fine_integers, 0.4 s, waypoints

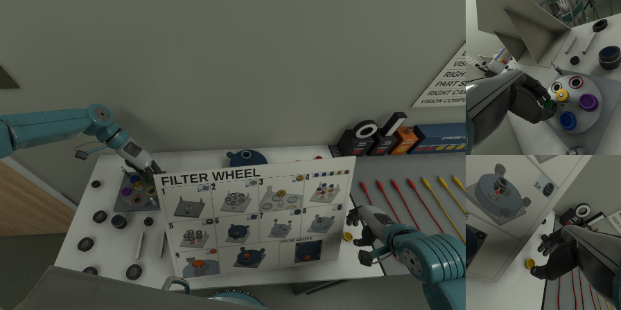R 361 -272 52, 0 0 -100, 100 5 0, 35, tips 15 22 125, 24 71 126, 7 72 126. L 431 345 41, 0 0 -100, 18 98 0, 17, tips 14 -29 124, 24 -61 125, 6 -60 125. Base. Head 10 52. Camera 122 13 619, 60 11 -79, 18 -98 0
36102,-27246,5154,-21640,-22761,14,3466,1509,2169,12483,2350,7110,12577,653,7160,12556,43062,34481,4119,-2848,-31280,1,1683,1354,-2854,12446,2385,-6085,12498,577,-5989,12522,0,0,0,1806,9093

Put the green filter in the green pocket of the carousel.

36139,-27225,5151,-21641,-22761,13,3542,1495,2179,12482,2348,7105,12579,656,7238,12541,43053,34573,3780,-2844,-31277,0,1961,1355,-2749,12447,2392,-6306,12520,579,-6186,12501,8,-18,-3,1802,9094
